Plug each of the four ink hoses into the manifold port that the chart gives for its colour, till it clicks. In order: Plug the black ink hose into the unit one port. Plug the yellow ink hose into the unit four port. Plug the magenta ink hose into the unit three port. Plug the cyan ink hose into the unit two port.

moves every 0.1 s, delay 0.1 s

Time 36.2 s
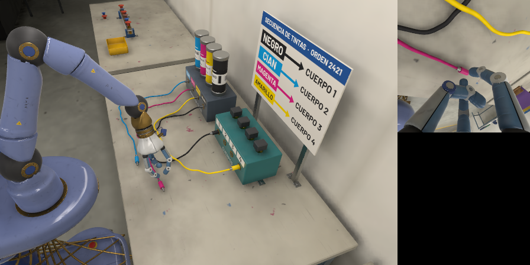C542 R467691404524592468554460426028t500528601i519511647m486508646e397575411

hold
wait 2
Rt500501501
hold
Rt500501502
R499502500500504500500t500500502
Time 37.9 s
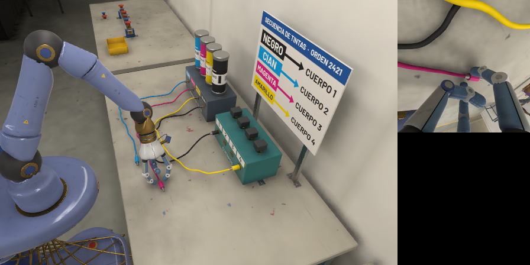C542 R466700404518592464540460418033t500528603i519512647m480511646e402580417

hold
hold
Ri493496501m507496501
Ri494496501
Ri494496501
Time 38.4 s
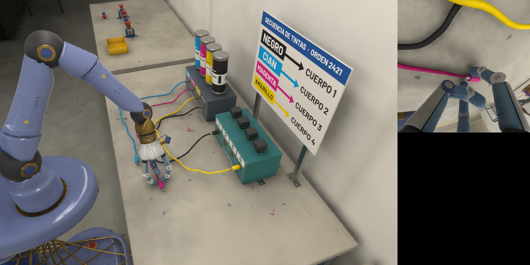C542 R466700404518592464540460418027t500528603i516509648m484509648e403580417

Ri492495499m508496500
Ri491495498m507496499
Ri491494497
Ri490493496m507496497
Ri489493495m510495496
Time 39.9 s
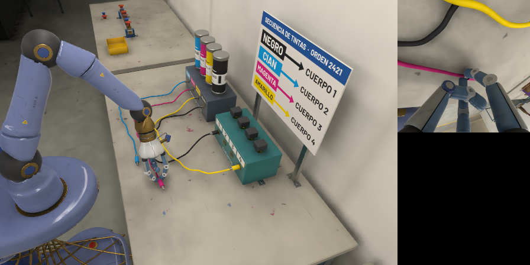C542 R466697404518592465540460418016t500528600i510503648m491504647e401579416

R505482500
R503489500
R501496500
hold
hold
R503495501500498500500
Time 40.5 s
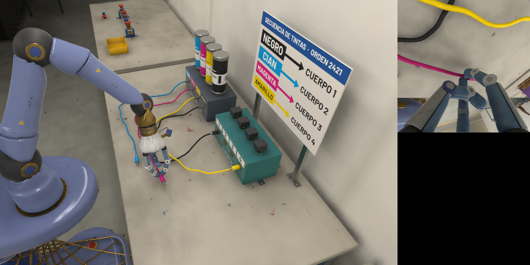C542 R467691404518592464540460418016t500528600i510503648m491504647e399577413

R506490501500494500500
R510486502500490500500
R514484502500487500500
R520487503500483500500
R523492503500480500500
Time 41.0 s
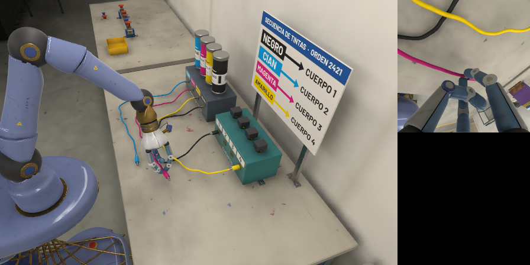C542 R472685405523592468553460425016t500528600i510503648m491504647e398575409

R522497503500479500500
R520499503501478500500
R518499503501478500500
R517500503500478500500
R516501503500478500500
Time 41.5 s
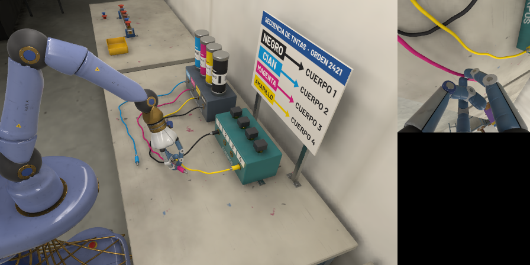C542 R484684408533592479577461450016t500528600i510504648m491504647e401575405

R516501503501478500500
R517501503501479500500
R517501503501479500500
R518502504500478500500
R519501504500478500500
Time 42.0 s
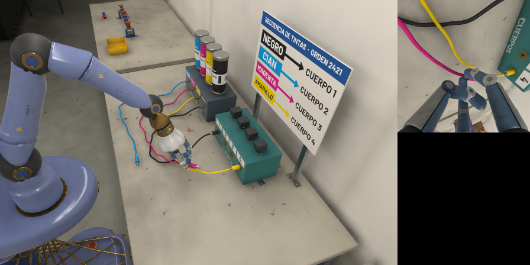C542 R492685410538592492590461480016t500528600i510504648m491504647e405575400

R520502505501478500500
R522502505501478500500
R526502506501478500500
R530501508500479500500
R529502509500484500500
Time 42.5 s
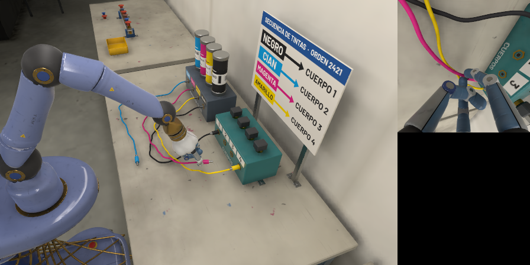C542 R505686414537592508590462519016t500528600i510504648m491504647e418580390

R527502510501489500500
R521501508
R516501506
R510500503
R505501502
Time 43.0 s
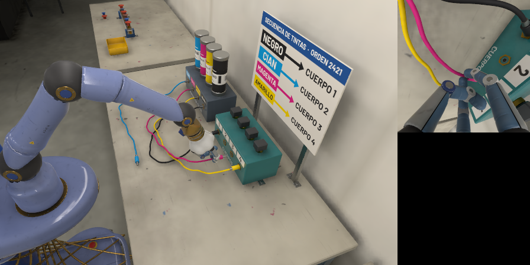C542 R516686418535593514587462531016t500528600i510504648m491504647e425586388

hold
hold
R500499500
hold
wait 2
R504499502
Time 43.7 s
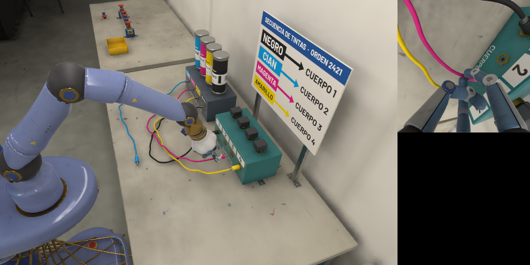C542 R518687418536592514587462531016t500528600i510504648m491504647e426587388

R508499504
R509499505
R507499504
R505499502
R504499500
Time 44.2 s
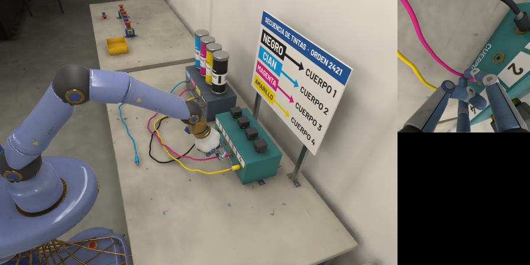C542 R521686420535592514587462531016t500528600i510504648m491504647e428589389

R504499499
R504499499
R506500501
R508500502
R509499503
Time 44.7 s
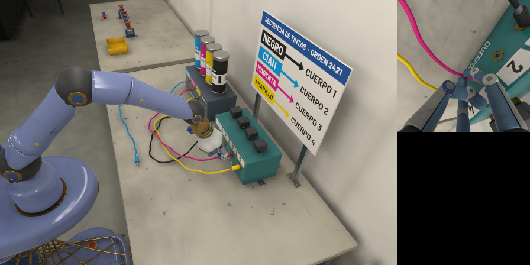C542 R523686420535593514587462531015t500528600i510502647m491502647e430590389

R510500503
R511499503
R511499503
R510499503
R509500503
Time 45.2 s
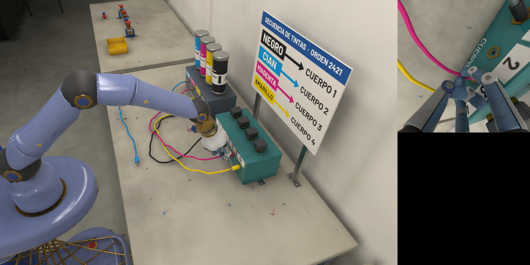C542 R527686421535593514587463531016t500528600i510496645m492497645e433593390

hold
R504500501
R500500500
R496500499
R493500498
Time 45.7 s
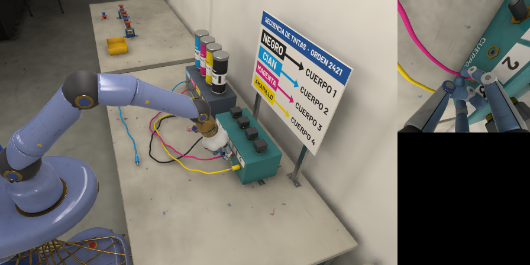C542 R526686421535593514587462531015t500528600i510498646m492498646e432592390

R493500498
hold
R498499499
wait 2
Ri507504500m493504500
Rt500499499
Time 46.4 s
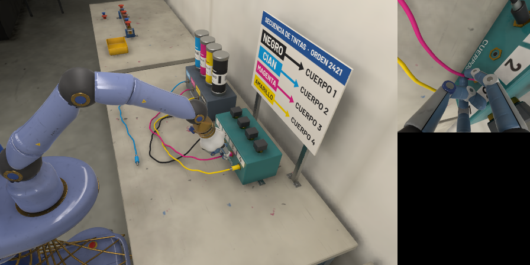C542 R525686421536592514587462531016t500528600i510504648m492504647e431591390

R499499500
Ri507504499m493503499
Rt500500501i505504500m493504500
R500500500i503503500m495503500
Rt500501502i501502500
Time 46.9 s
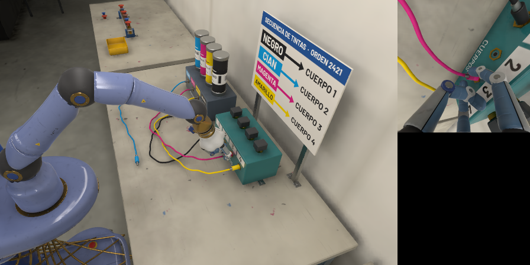C542 R524686421536592514587462531030t500527599i519510647m482510646e431591390

hold
Rt500501502m500501500
hold
Rt500500501
hold
R500499500
R498493500
R495486500
R486480502
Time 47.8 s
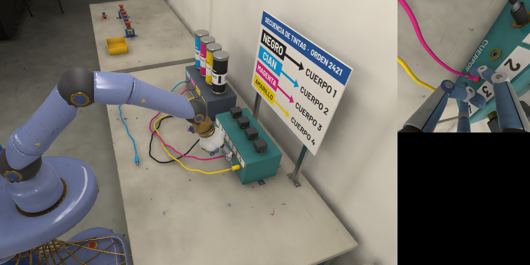C542 R524684421536592514587462531033t500528602i520511647m480511647e429589389

R475477504500502500500
R458480509500511500500
R447485512499520500500
R445491513499527500500
R449496510500531501500
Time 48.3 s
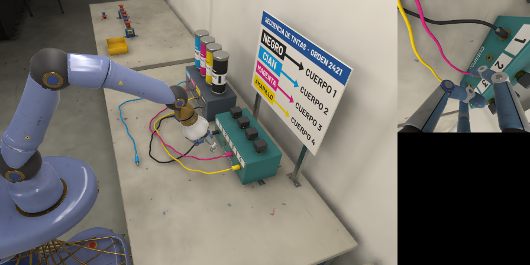C542 R508675424538592509590461518033t500528602i520511647m480512647e415579394

R455500509500533501500
R459502509499534500500
R462502509499534500500
R464503508499534500500e490500514
R464504507499534500500
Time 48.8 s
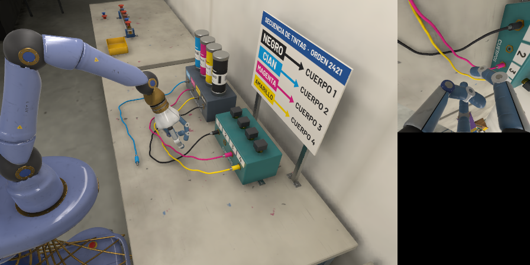C542 R482675428536592485583461461033t500528602i520511647m480512647e398574405

R464505508499533500500
R462505508499533501500
R460506508499533501500
R454509509499532501500
R448512511499530500500
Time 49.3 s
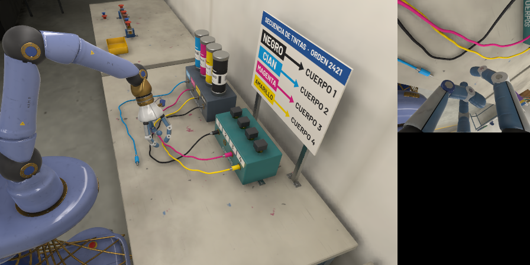C542 R462678431522592467548460422033t500528602i520511647m480512647e394575412

R451513511500523500500
R460514509500514501500
R472514507500507501500
R483513505
R492510502500501501500
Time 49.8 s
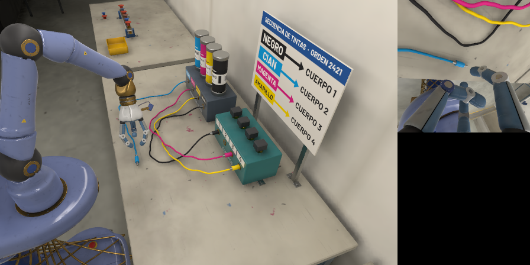C542 R441685435512592462523460411033t500528602i520511647m480512647e391575416

R497506500
R500503499
hold
hold
hold
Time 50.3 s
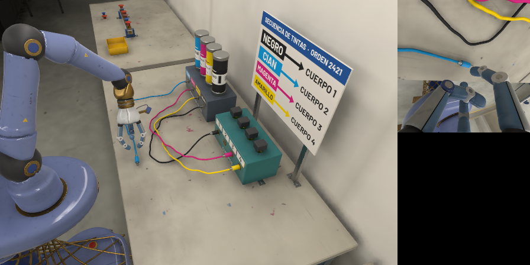C542 R440687435511592462523460411033t500528602i520511647m480512647e391576416

hold
R500509500
R500519499
R501523499
R501522500
R500518500
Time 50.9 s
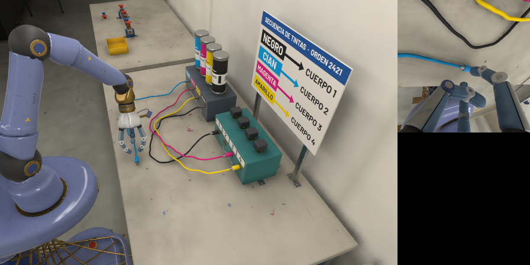C542 R440693435511592462523460411033t500528602i520511647m480512647e393578420

R500513500
R500508500
R501505500
hold
hold
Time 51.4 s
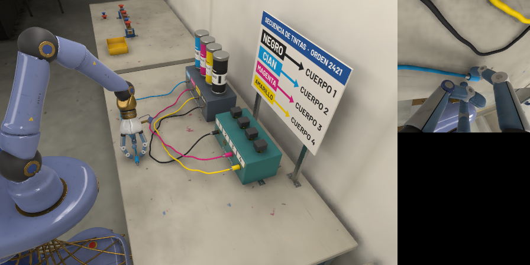C542 R440700435511592462523460411033t500528602i520511647m480512647e396581424

hold
Ri492496500m507495500
Ri493496501m506496501
Ri493496501m506496501
Ri493496500m507496500
Ri493496499m507496499
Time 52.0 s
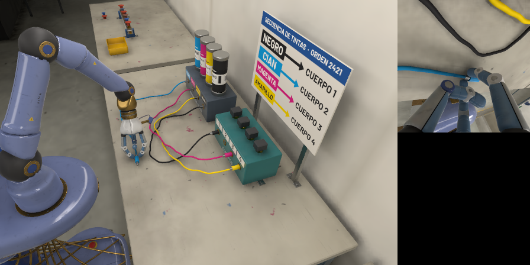C542 R440700435511592462523460411023t500528602i513507648m486508648e395581424

Ri493496498m506497499
Ri490494496m509495497
Ri488493494m512494495
Ri487493493m513494494
Rt500500498i486494492m515494492
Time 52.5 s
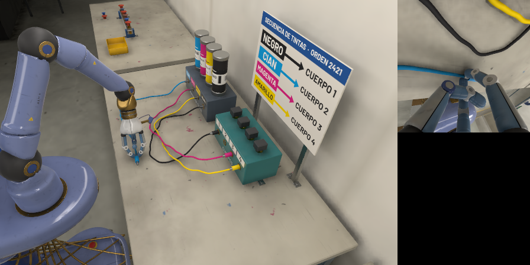C542 R440699435511592462523460411017t500528602i510504648m490504648e395581423

Rt500499497i485495492m516496492
Ri484497492m517498492
Ri483499492m518499492
R500499500
R500496500
R501490500
